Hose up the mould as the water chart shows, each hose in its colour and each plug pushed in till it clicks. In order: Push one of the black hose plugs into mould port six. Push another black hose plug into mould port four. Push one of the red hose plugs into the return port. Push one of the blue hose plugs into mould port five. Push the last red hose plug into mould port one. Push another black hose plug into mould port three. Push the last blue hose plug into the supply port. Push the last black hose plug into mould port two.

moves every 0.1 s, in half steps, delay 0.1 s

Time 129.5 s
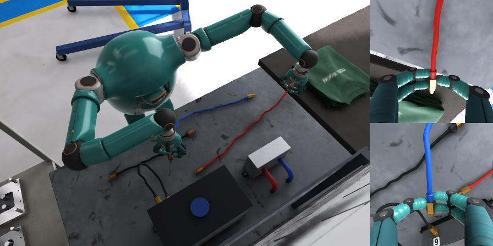C558 R474724350500600491600501502010t500484629i512510630m488513630e404676330 L611739441501599515421491561010t500516629i512490630m488488630e568675492

R549530481500464497500 L514500568500488500500
R549532481500464497500 L512500564500490500500
R547536477500464497500 L509500552500492500500
R544538474500464497500 L508500538500494500500
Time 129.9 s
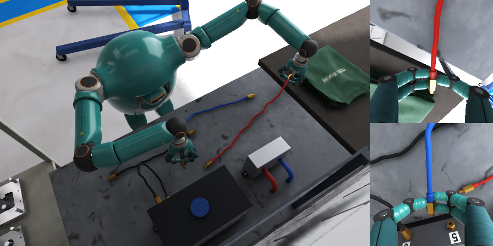C558 R485731346503600492596499528010t500484629i512510630m488513630e411681331 L614739456500599515416492554010t500516629i512490630m488488630e564670500

R540532470500466497500 L505500519
R535526469500470497500 L504500508
R529516467500480497500
R525506466500490497500 L500500500
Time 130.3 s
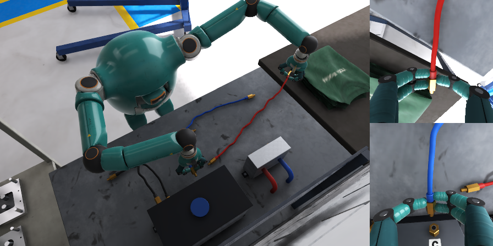C558 R494737339506600494586498550010t500484629i512510630m488513630e416686332 L615740459500599515415492553010t500516629i512490630m488488630e562669502

R517502475
R507500488498498499500
R501498496
R501498498
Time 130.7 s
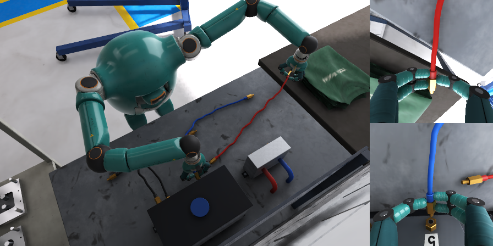C558 R497738335508599493585497553010t500484629i512510630m488513630e418687332 L615740459500599515415492553010t500516629i512490630m488488630e562669502

hold
hold
hold
R500498500498500499500
R503498497493504496500
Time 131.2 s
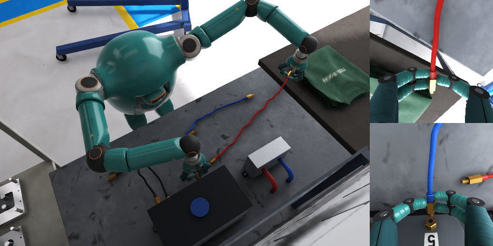C558 R497738334508599493585497553010t500484629i512510630m488513630e418687332 L615740459500599515415492553010t500516629i512490630m488488630e562669502

R504498493489506494500
R503500490
R504500488e502492501
R506500489
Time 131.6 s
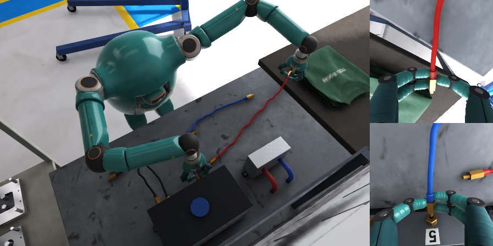C558 R498738333510599488586497551010t500484629i512510630m488513630e417687332 L615740459500599515415492553010t500516629i512490630m488488630e562669502

R505498491
R505500491
R505500491
R506500489
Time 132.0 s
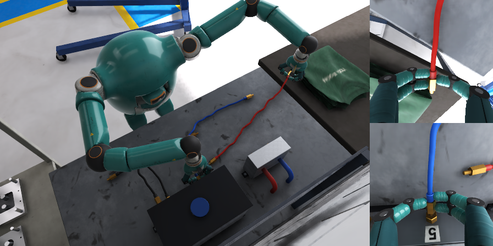C558 R499738331510599488586497551010t500484629i512510630m488512630e418686333 L615740459500599515415492553010t500516629i512490630m488488630e562669502

R507500488
R507500488
R506500487i500486492m500487494
R508500484
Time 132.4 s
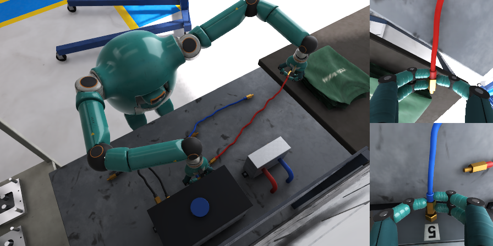C558 R500738329510599488586497551010t500484629i512510630m488512629e419686333 L615739460500599515415492553010t500516629i512490630m488488630e562669502

R510500482
R508500481
hold
R504500493
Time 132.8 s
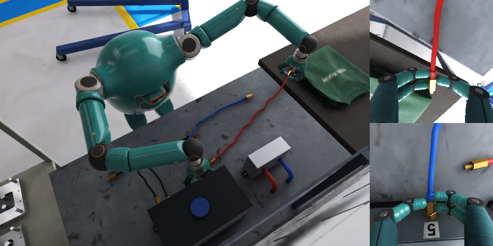C558 R501737328510599488586497551010t500484629i512510630m488512630e420686333 L615739460500599515415492553010t500516629i512490630m488488630e562669502

R501500496
R500500500
R497500503
R496500507
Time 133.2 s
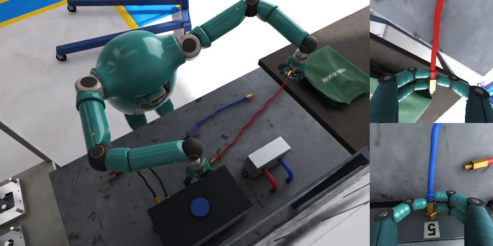C558 R501737328511599488586497551010t500484629i512510630m488512630e420686333 L615740459500599515415492553010t500516629i512490630m488488630e562669502

R496500507
R496500507
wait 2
R497500503t500508495i500492496m500493497
R500500500t500499500i500499500m500499500
Rt500498500i500501500m500501500
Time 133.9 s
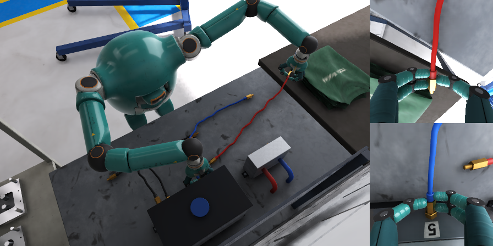C558 R500737328511599488586497551010t500484629i512510631m488512630e420686333 L615740459500599515415492553010t500516629i512490630m488488630e562669502

R499498502t500498500i500503500m500503500
R494480508t500497499i500504499m500505500
R490462518500502500500t500493500i500510499m500509500
R493460528500512500500t500492500i500512499m500510500
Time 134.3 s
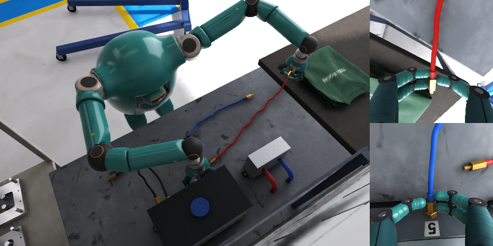C558 R500736329510599488586497551016t500481629i512513631m488515630e419685333 L615740459500599515415492553010t500516629i512490630m488488630e562669502

R499468530500524503500t500495500i500509500
R507480532502532504500t500498500
R512492536502536504500
R516498537502538504500e533488517
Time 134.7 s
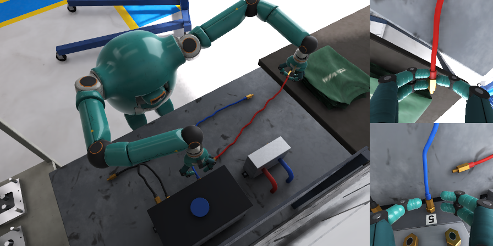C558 R500729335507599487593498536032t500474629i512524630m488524630e422682334 L615740459500599515415492553010t500516629i512490630m488488630e562669502

R519500536503538503500
R520502532500536503500
R521504528500536503500
R524504525503536503500
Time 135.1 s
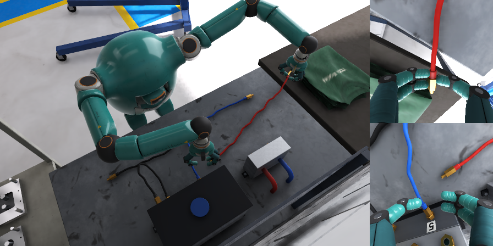C558 R503728343501599487600500509033t500474629i512524630m488524630e430680338 L615740459500599515415492553010t500516629i512490630m488488630e562669502

R522504521503536503500 Li500514491
R522504518502536504500
R522504518502536504500
R520504516500536503500
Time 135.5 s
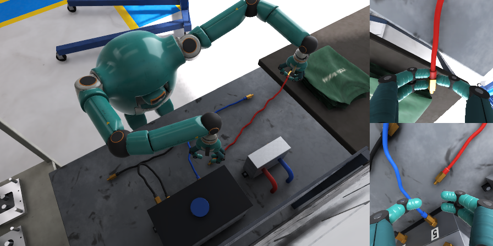C558 R508729348495599489598503481033t500474629i512524630m488524630e438680343 L615740459500599515415492553010t500516629i512490630m488488630e562669502

R520506514502536501500
R520506511502536501500
R520504511502538504500e525494526
R516504508502536504500e527496524
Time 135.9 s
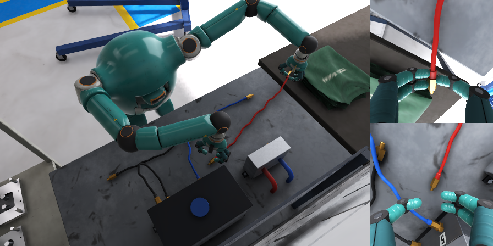C558 R512731351490599493589505454033t500474629i512524630m488524630e444681348 L615740459500599515415492553010t500516629i512490630m488488630e562669502

R516506505500536503500
R510512503502534501500
R509512502502530501500
R504520501502520501500
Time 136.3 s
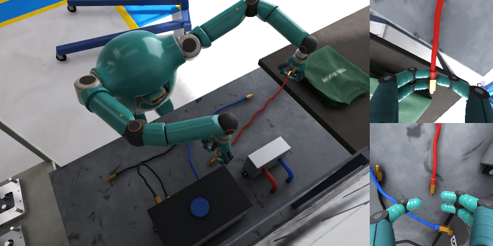C558 R516732353486599497573508432033t500474629i512524630m488525630e449681353 L615740459500599515415492553010t500516629i512490630m488488630e562669502

R502524501499512502500
R500518500
R502508501
hold
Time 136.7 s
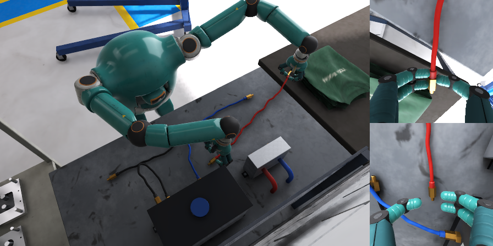C558 R516736353485599499565509424033t500474629i512524630m488525630e450684354 L615740459500599515415492553010t500516629i512490630m488488630e562669502

hold
hold
R500524500
R502548501
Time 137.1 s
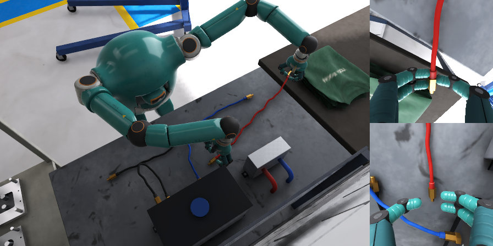C558 R516737353485599498565509424033t500474629i512524630m488525630e451684354 L615740459500599515415492553010t500516629i512490630m488488630e562669502

R502552501
R503540500501502498500
R500524500
R500512500500500500500
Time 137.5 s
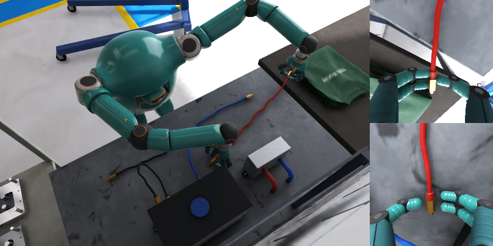C558 R517747353485599499564509424033t500474629i512524630m488525630e451690353 L615740459500599515415492553010t500516629i512490630m488488630e562669502

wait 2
Ri500501501
hold
Rt500505500i500497501m500496500
Ri500496501m500495500
hold
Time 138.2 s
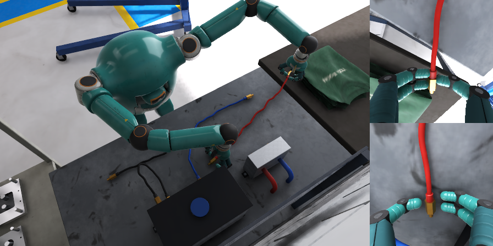C558 R517747353485599499564509424031t500475629i512523630m488524630e451691353 L615740459500599515415492553010t500516629i512490630m488488630e562669502

Rt500503500i500496501m500495500
Ri500496501m500495500
Rt500502500i500496501m500495500
Rt500503500i500496501m500495500
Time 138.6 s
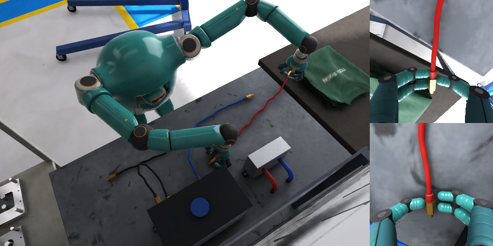C558 R517747353485599499564509424021t500480629i512518630m488518630e451691353 L615740459500599515415492553010t500516629i512490630m488488630e562669502

Rt500504500i500496500m500495500
Rt500499500i500496500m500495500
Ri500496501m500501500
Ri500496501
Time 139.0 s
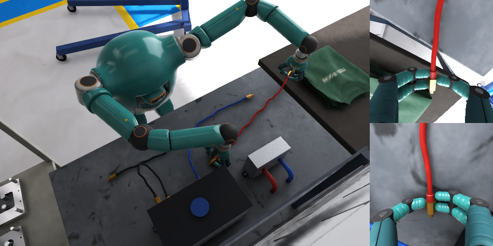C558 R517747353485599499565509424015t500482630i512514630m488514631e451691353 L615740459500599515415492553010t500516629i512490630m488488630e562669502

Ri500496501
Ri500498500
Rt500508497i500496498m500494498
Rt500515493i500492495m500489495
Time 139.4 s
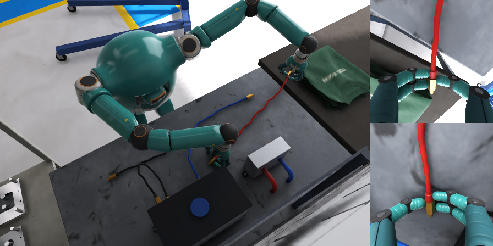C558 R517747353485599499564509424016t500480630i512510631m488515631e451691353 L615740459500599515415492553010t500516629i512490630m488488630e562669502

R498498499t500519489i500488492m500485492 L500496500
R497480500t500516490 L501478493
R497458500t500517490i500486492m500486492e498470499 L501456483
R500442500500494500500m500486493 L497440472500508500500
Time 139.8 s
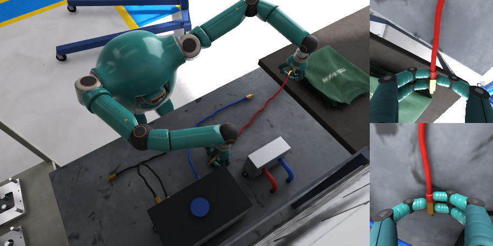C558 R516746353485599499565509424010t500484629i512510630m488512630e450690353 L615738459500599515415492553010t500516629i512490630m488488630e562669502

R500436500500488500500 L492432462500516500500
R497444500501484498500 L482444459498524499500
R491454498500478497500 L471460456497532500500
R491458498500474497500 L465468454497536500500
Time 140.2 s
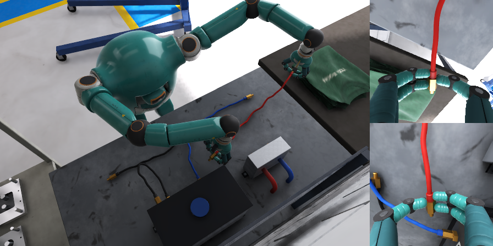C558 R516733353486599498570509429010t500484629i512510630m488512630e450682353 L613725451502599514422493562010t500516629i512490630m488488630e563669500

R491456495501474498500 L459472449497538500500
R492456494501476498500 L455478445497538500500
R491458492500476497500 L453480441497538500500
R489466491500474497500e482474490 L452484442497536500500
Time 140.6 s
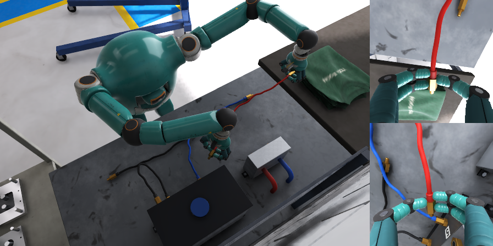C558 R514724352488599496583507444010t500484629i512510630m488512630e447678352 L605718440506599511443494582010t500516629i512491630m488488630e564670498

R489470491501474498500e484472492 L450486441497536500500
R489474494501476498500e482472493 L449488443497536500500e507504485
R489478494500474497500e481478492 L447492444499538502500e511508470
R489484494500474497500e480486489 L447494444499538502500
